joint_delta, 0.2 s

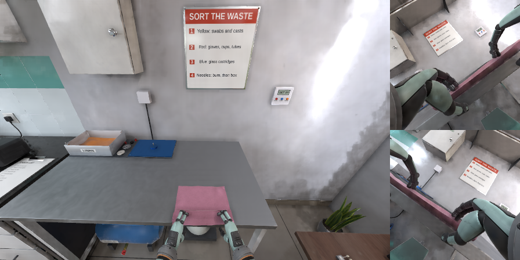R joints -9 25 -39 114 -58 -30 98, 385 -95 6, 67 31 -67, 69 4 72, 41, tips 13 12 104, 18 66 105, 4 66 105. L joints 8 30 -62 112 -50 -60 115, 382 48 4, 69 -29 -67, -69 3 -72, 41, tips 12 -12 104, 18 -66 105, 3 -65 105. Torso joints 333. Base. Head 1 27. Camera 107 2 599, 87 2 -50, 2 -100 0

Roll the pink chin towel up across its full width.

R481483512494386529565492t500504500i500496500m500496500 L494500495496443497534492t500496500i500504500m500504500 B500500500 E501500
